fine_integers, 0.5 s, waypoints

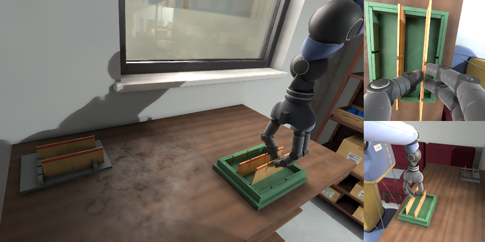R 475 -249 109, -6 -1 -100, -100 0 6, 0, tips 0 -12 176, 15 10 178, -15 9 178. Camera 264 282 447, 70 -54 -46, -56 -82 11
47517,-24857,10924,21801,-21894,-508,0,0,-1164,17637,1517,984,17766,-1517,932,17764

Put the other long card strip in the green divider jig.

47544,-24817,10650,21614,-22084,-539,0,0,-467,17320,1517,450,17570,-1517,374,17554
